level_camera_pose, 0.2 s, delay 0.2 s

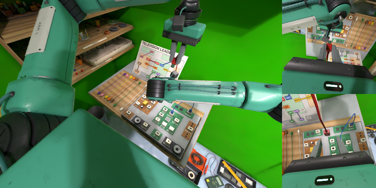R 138 466 384, 40 77 51, 79 0 -62, 45. L 127 235 366, 0 100 0, -79 0 62, 17. Base. Head 32 50. Camera 706, 0 77 64, 100 0 0
R535616346540577551579500438045 L532559342500600500421500562017 B500500500 E500500

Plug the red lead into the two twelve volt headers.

R538616352540576551579500438040 L532559342500600500421500562000
